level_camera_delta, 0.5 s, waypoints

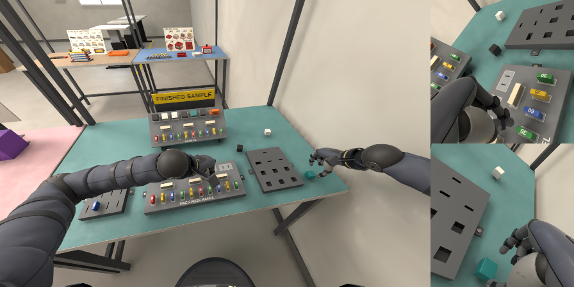R 404 481 336, 0 100 0, -6 0 100, 25, tips 15 19 124, 15 75 125, 7 43 74, -10 40 66, -22 39 60. L -24 472 286, 7 100 -4, -49 0 -87, 0, tips 11 -50 121, 21 -43 123, 6 -44 65, -10 -42 58, -21 -41 53. Base. Head 0 45. Camera 553, 0 71 71, 100 0 0

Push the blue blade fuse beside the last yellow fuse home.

R500500500t500500500i500500500m500500499r500500500l500500500 L527508492500464501501t506486494i499514492m500500498r500499498l500499498 B500500500
